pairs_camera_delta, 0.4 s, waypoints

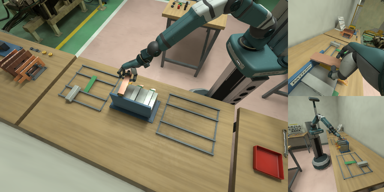R -101 -89 799, -20 83 52, -95 -29 10, 18, tips 17 23 107, 17 69 108, 6 45 63. Base. Camera 842, -1 -50 -87

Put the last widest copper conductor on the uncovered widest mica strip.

position x=-9 y=-14 z=+75 rotation rx=+0.3 ry=+1.7 rz=+2.7 grip=-15 thumb thumb_x=+1 thumb_y=+17 thumb_z=-8 index index_x=+3 index_y=-16 index_z=-8 middle middle_x=+0 middle_y=+0 middle_z=+0 | base forward=+0 left=+0 turn_left=+0.0
